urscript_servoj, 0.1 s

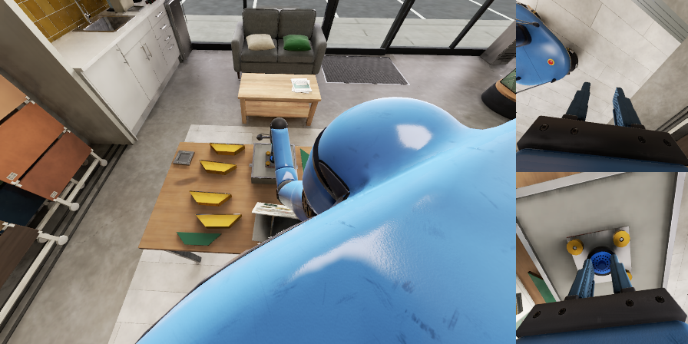R joints 37 22 81 0 -103 97, 470 -508 94, 1 0 -100, 72 -69 0, 30. L joints 88 -6 106 0 -99 -110, 90 532 34, 0 0 -100, 38 93 0, 40. Torso joints 758. Base. Camera 83 -46 854, 41 -36 -84, -66 -75 0
servoj([0.6460, 0.3794, 1.4176, 0.0051, -1.7914, 1.6934]) # right
rq_move(175) # right
servoj([1.5379, -0.1112, 1.8471, -0.0006, -1.7343, -1.9254]) # left
rq_move(146) # left
set_torso([0.758])
set_base([0.000, 0.000, 0.0000])

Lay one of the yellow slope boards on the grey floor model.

servoj([0.6458, 0.3826, 1.4401, 0.0051, -1.8169, 1.6937]) # right
set_base([0.000, 0.000, -0.0002])
